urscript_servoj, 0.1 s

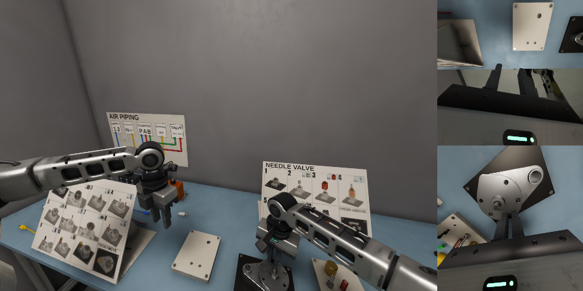R joints 71 -2 -85 59 71 -86 -112, 484 53 70, 0 0 -100, 12 99 0, 9. L joints 104 86 -100 124 93 -92 38, 328 357 213, 0 0 -100, 0 -100 0, 35. Torso joints 468. Base. Camera 121 46 563, 82 47 -33, 49 -87 0
servoj([1.2446, -0.0413, -1.4815, 1.0381, 1.2377, -1.4952, -1.9482]) # right
rq_move(235) # right
servoj([1.8207, 1.5079, -1.7538, 2.1658, 1.6235, -1.6131, 0.6578]) # left
rq_move(173) # left
set_torso([0.468])
set_base([0.000, 0.000, 0.0000])

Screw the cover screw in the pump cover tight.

servoj([1.2351, -0.0420, -1.4631, 1.0379, 1.2216, -1.5056, -1.4998]) # right
rq_move(255) # right
servoj([1.8216, 1.5078, -1.7532, 2.1658, 1.6244, -1.6143, 0.6579]) # left
rq_move(174) # left
set_base([0.000, 0.000, -0.0003])
